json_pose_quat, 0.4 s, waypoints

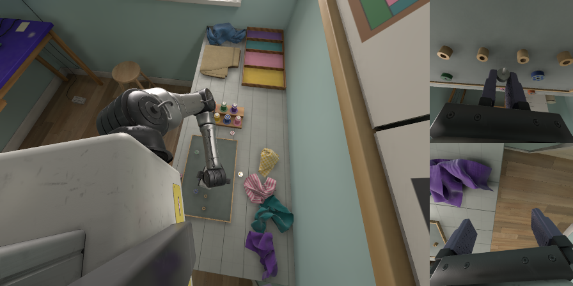R 293 -322 149, 0 0 -100, 0 -100 0, 94. L 131 169 50, -33 20 -92, -50 -87 -1, 18. Head 79 69. Camera 171 55 815, 7 35 -93, 98 -20 0
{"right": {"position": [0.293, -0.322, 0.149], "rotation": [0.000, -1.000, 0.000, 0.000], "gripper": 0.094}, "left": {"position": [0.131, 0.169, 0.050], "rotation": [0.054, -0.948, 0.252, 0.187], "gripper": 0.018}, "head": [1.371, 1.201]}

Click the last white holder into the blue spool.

{"right": {"position": [0.293, -0.321, 0.149]}, "left": {"position": [0.209, 0.212, 0.070], "rotation": [0.017, -0.987, 0.152, 0.048], "gripper": 0.011}}
